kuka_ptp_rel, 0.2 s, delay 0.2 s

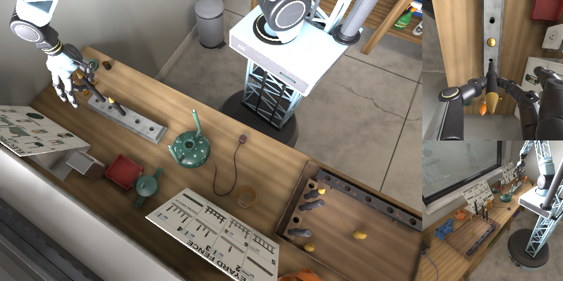R joints 33 42 -6 90 7 48 -55, 651 -444 240, 2 1 -100, 97 22 2, 14, tips 0 -22 175, 30 94 176, 0 16 178, -30 94 176. Torso joints 605. Base. Camera 681 312 974, -22 -28 -93, -68 73 -6

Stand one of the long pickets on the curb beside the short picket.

PTP_REL {A1 0.12, A2 1.13, A3 0.05, A4 0.31, A5 0.35, A6 -1.44, A7 -0.40}
GRIP(0.1)
